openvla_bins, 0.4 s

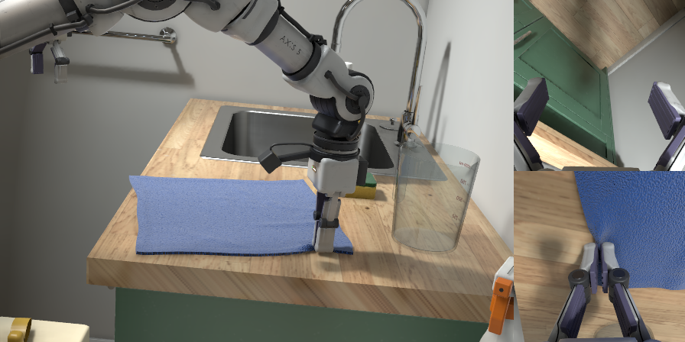R 97 101 1000, -8 95 31, -20 -32 93, 2. L -450 -200 1484, -9 95 31, -68 -28 68, 96. Camera 412, 9 -95 -31

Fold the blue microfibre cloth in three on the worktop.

128 125 128 123 128 126 1 128 128 128 128 128 128 255
